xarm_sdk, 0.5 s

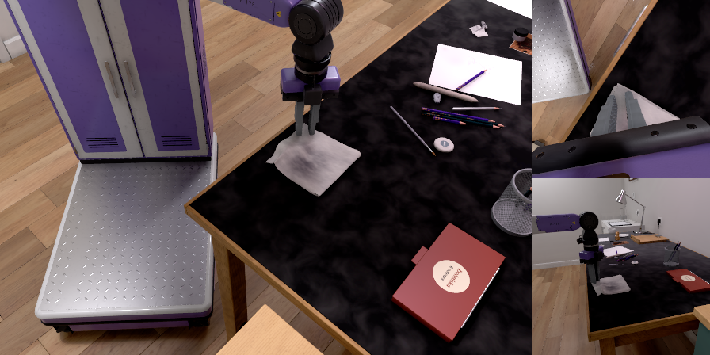R 224 507 767, 1 1 -100, -5 100 0, 16. Camera 920 382 1436, -64 4 -77, 5 100 1
arm.set_servo_cartesian([224.1, 507.1, 766.7, 179.7, 0.6, -177.2])
arm.set_gripper_position(127)

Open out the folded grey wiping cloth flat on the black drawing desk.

arm.set_servo_cartesian([211.7, 512.3, 769.5, 179.7, 0.3, -177.7])
arm.set_gripper_position(188)
